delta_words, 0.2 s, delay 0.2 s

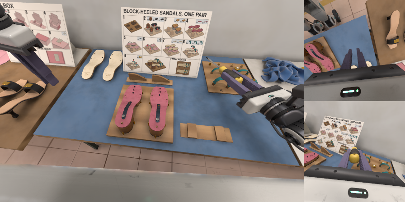R 302 315 347, -29 15 95, 96 -1 29, 32. L -343 283 285, 0 100 0, -95 0 31, 19. Head 3 55. Camera 463, 0 82 58, 100 0 0

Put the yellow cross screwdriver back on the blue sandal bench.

R right 83 down 14 near 39 tipaway 5 cw 7 tipleft 2 close 32 L right 0 tipaway 0
